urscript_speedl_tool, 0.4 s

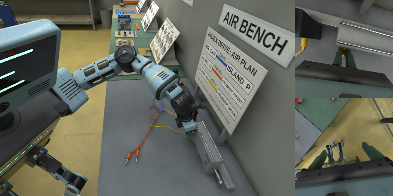R -257 295 -22, 0 100 0, -39 0 -92, 110. L 222 615 497, 33 94 5, 14 1 -99, 12. Base. Camera 672, 3 64 77, 100 -4 0

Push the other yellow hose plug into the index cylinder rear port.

speedl(in_tool([0.000, 0.000, 0.000, 0.00, 0.00, 0.00]), a=5) # right
rq_move(0) # right
speedl(in_tool([-0.004, 0.000, 0.000, 0.00, -0.01, -0.01]), a=5) # left
rq_move(182) # left
set_base([0.000, 0.000, 0.000])
